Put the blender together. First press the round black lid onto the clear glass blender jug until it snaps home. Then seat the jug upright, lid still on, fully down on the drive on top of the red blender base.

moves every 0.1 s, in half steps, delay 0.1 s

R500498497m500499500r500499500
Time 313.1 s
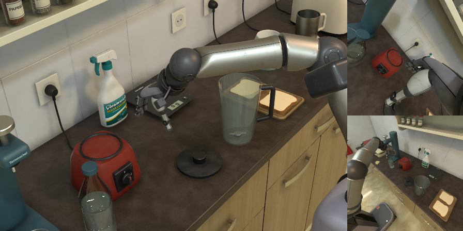C535 R480668484500600500424500565081t513490603i518589604m503589605r489590602e573625474

R505506506
R513520520t500501500i500499500
R528538542500502500500t500504501i500498501m500499500r500499500
R540556561500504500500t500513503i500493502m500496500r500497500
R549568577t500502501i500498501m500497500
R553576584500504500500m500499500r500499500e543516550
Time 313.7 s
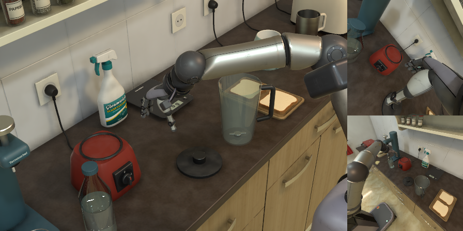C535 R485675492500600500425500566077t513496605i518585606m503587605r490587602e579626479

R556580587500504500500t500499500i500501500m500499500r500498500e545520551
R556582587500504500500t500508501i500496501m500498500r500497500e540524550
R557582589501504499500t500502500i500497500m500496500e539526545
R556582587501504499500t500501499m500496500r500497500e535528544
R555586583501504499500t500497499i500499499m500499500e529530541
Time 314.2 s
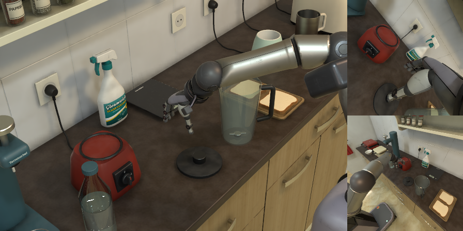C535 R495691509500600500427500568071t513500606i518582606m503584605r490584602e586630488

R552592580500504500500t500508501i500497501m500497500r500498500e524532538
R544594568t499500500i500500499m500499500e514534533
R535594552t500509501i500496501m500497500e502532528
R523584533t501515500i500492501m500495500e492526521
R515566519t500496499i500501500m500501500e488520514
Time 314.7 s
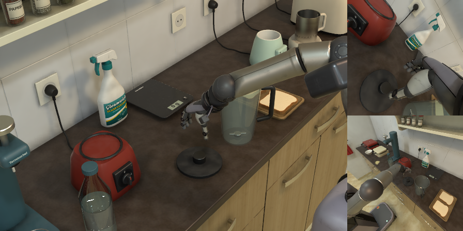C535 R507713526500600500428500570064t512503606i518579606m503580605r490581602e591638497

R507542510t500492499i500503499m500502500e491514508
Rm500503500e496508504
hold
hold
R500498497
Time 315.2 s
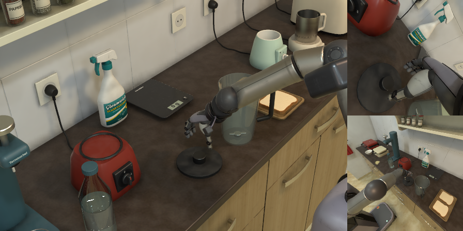C535 R508720529500600500428500570070t513498605i518581605m503581605r490581602e589640498

hold
hold
R499496496
hold
hold
R500498497
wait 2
R500514497i500499500
R500530497t500505501i500497501m500498500r500499500
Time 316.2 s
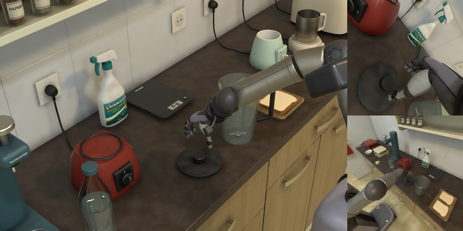C535 R508720528500600500428500570070t513498605i518581605m503581605r490581602e589639498

R500546497t500501500i500499500m500499500
R499554499t500506500i500496500m500498500r500498500
R499558499t500499499i500500499
R499558499t500505500i500497500m500497500e478526512
R500550497t500498500i500501500m500499500
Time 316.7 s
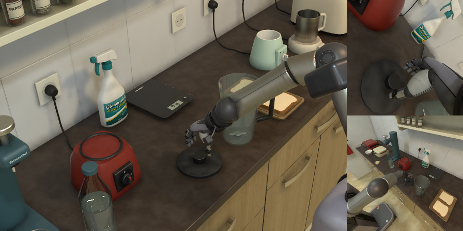C535 R508730528500600500428500570064t513502605i518578605m503579605r490580602e584643499

R500538497t500498500i500501500
R500522497m500501500
hold
hold
Rt500502500i500496500m500496500r500496500
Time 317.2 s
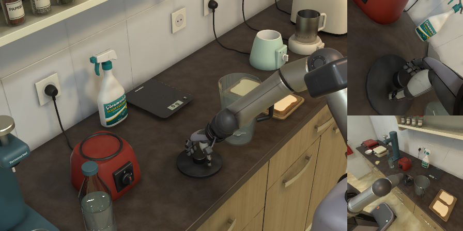C535 R508737528500600500428500570066t513500605i518579605m503579605r490579602e582646500

Rt500503500i500495500m500495500r500495500
Ri500495500m500495500r500495500
Rt500503500i500495500m500495500r500495500
Rt500503500i500495500m500495500r500495500
Rt500503500i500495500m500495500r500495500
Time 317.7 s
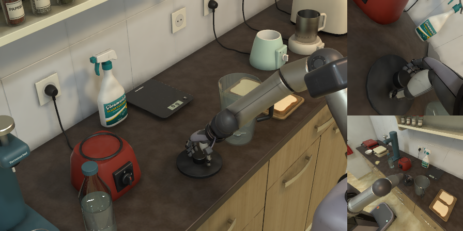C535 R508737528500600500428500570055t513504605i518571605m504572605r490572602e583646500

Rt500503500i500495500m500495500r500495500
Rt500503500i500495500m500495500r500495500
Rt500503500i500495500m500495500r500495500
Rt500503500i500495500m500495500r500495500
Rt500504500i500495500m500495500r500495500
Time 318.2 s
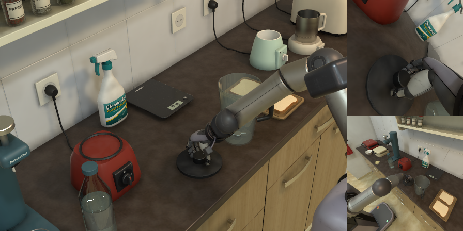C535 R508737528500600500428500570044t513508605i518564605m504564605r490565602e583646500

Rt500504500i500495500m500495500r500495500
Rt500504500i500495500m500495500r500495500
Rt500505500i500495500m500495500r500495500
Rt500501500i500499500m500499500r500494500
Rt501514498i500493499m500497499
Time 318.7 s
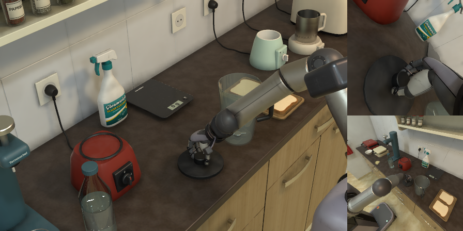C535 R508737528500600500428500570036t513511605i518559606m504559606r490557602e583646500

Rt502527493i500486496m500493497
Rt503536488i499481493m500490496
Ri499481493
Rt503535488i499477492m501486496r500497500
R499494499
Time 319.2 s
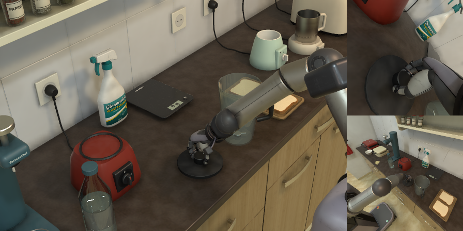C535 R508737528500600500428500570032t513515604i518560605m503560605r490554602e583646500

R499476499
R499452499
R500420497
R502396496e539460483
R500378497500502500500e549462485
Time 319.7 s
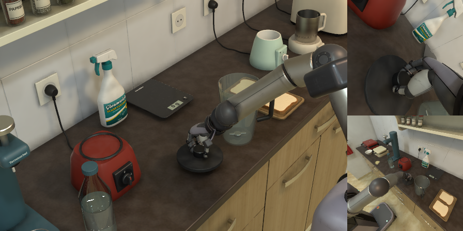C535 R508726529500600500429500570032t512514605i520559605m504559606r490552602e586641498

R500368497e550468486
R500364497e547472486
R500364497e542476486
R503364500e534478487
R510366507t505535487m500486494e532482487
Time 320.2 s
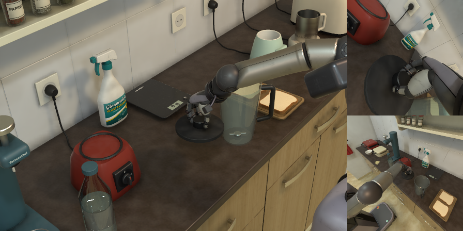C535 R508698529500600500429500571032t512514605i520559605m504559606r490552602e596634495

R529378525500502500500e538490495
R549398544e545502502
R569430567e555514512
R583462581e559524519
R591490590e560534524
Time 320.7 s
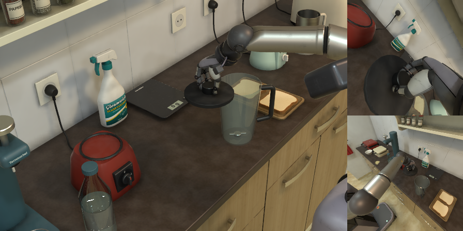C535 R519678539500600500430500571032t513514604i520559605m504559606r490552602e606635495

R592504592e558538525
R587512586501502499500e550540522
R578510575
R561510561
R545506543
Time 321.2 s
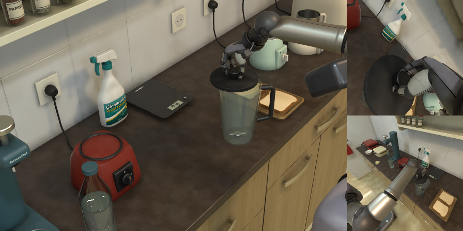C535 R537680557500600500430500571032t513514604i520559605m504559606r490552602e616643500

R525502524
hold
R501498499
hold
hold
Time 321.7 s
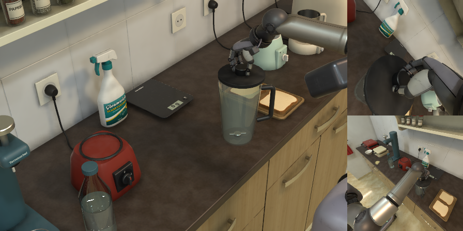C535 R541680560500600500430500572032t513514604i520559605m504559606r490552602e618644500

R496514498501500499500
R493528501
R493538501
R496536501503500500500
R499530499
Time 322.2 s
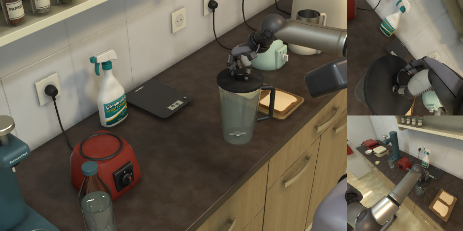C535 R540686561501600501430500572032t513514604i520559605m504559606r490552602e617645501

R500524497
R500526497
R499532499
R499532499497500497500
Rt503535488i497478493m500487496
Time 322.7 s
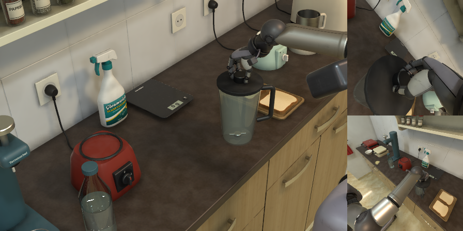C535 R540687561499600502430498572032t513515604i519559605m503559605r490552602e618645501

R500524500
R500516500
R500508500r500495498
R500500500
R500494500
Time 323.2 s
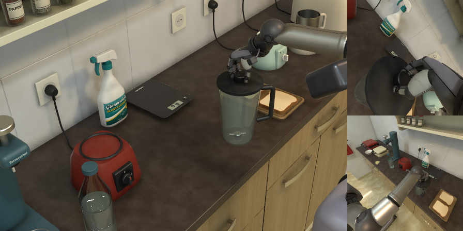C535 R540687560500600502430499571032t512515604i517559606m502559606r489550602e617645501

R500488500
R501486499t504536487r500498500
hold
Ri500478492r501500500
Rr500502500
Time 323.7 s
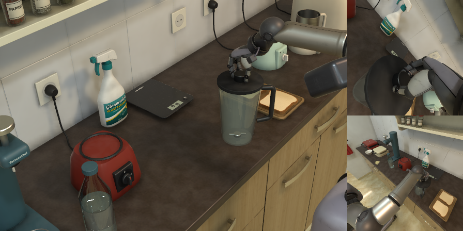C535 R540686561501600501430500572032t513514604i517559606m502559606r489550602e617645501

hold
Rr500499499
Rr501496499
hold
R497496494
R496500490r500499499
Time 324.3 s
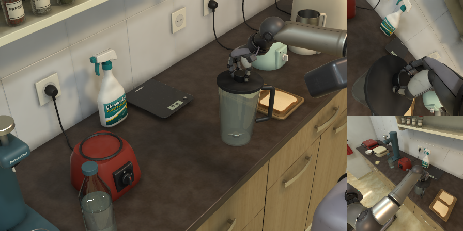C535 R540686561501600501430500572032t512514604i518559606m502559606r490550602e617645501

R492504486e500504503
R489504483
R491506484t501519496i499489497m501493498r500499500
Rt500499500i500499500m500499500r500500501
Rt500498500i500501500m500502500r500501501
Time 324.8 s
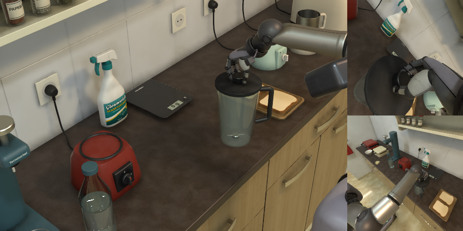C535 R538687559501600502430499572033t512514604i518559606m503559606r490550601e617645501

Rt500498500i500503500m500503500r500503500
Rt500497500i500504500m500504500r500504500
Rt500495500i500507500m500508500r500510500
Rt500490499i500516499m501514499r500522500
R499502499t500491500i499519499m501517499r500519501
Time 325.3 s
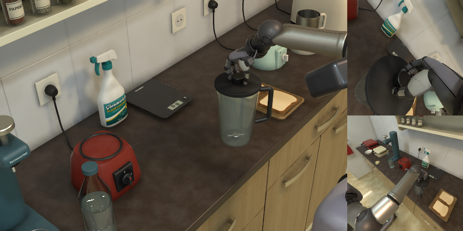C535 R538687558501600502430499572043t512509604i518565606m502565606r490557602e617645501

Ri499518498m501517498
Rt500498500i499506499m501513498r500508500
Ri500497500m501508499
Ri500494501m500498501
R500488497m500493502
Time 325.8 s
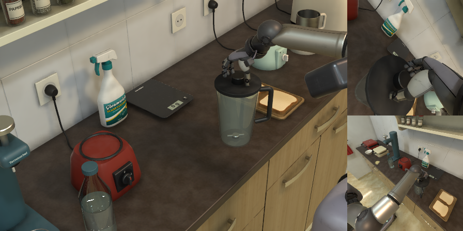C535 R538687558501600501430500572068t512501604i517580605m504585604r490576602e617645501

R499466499t501501501
R510444502500498508500i500498500m500495500
R529432505495492524500i500499500m500498500
R558438512490488542500
R579458517484482556500e598602515
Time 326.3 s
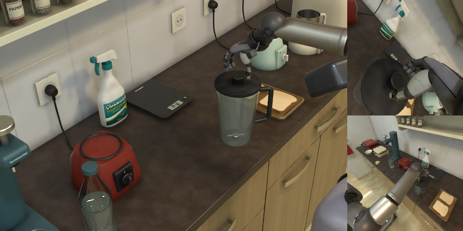C535 R540679559493600500429496570062t513502605i517576605m504577605r490577602e623647500

R588478522480482564500e594630517
R591492525475486567500e579630509
R590498526468490565500e558606498
R587500523461494561500e538582497
R581506520457498559500
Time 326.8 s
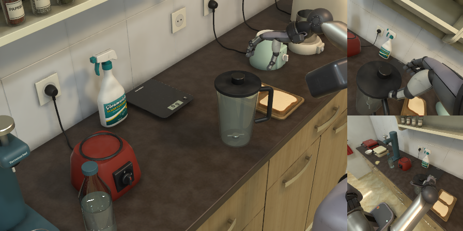C535 R558674564449584480429473565062t513502605i517576605m504577605r490577602e639671501

R576516520454506556500
R566528515455514555500
R556538508455524552500
R545548499458532549500e547600454
R536556494458540546500
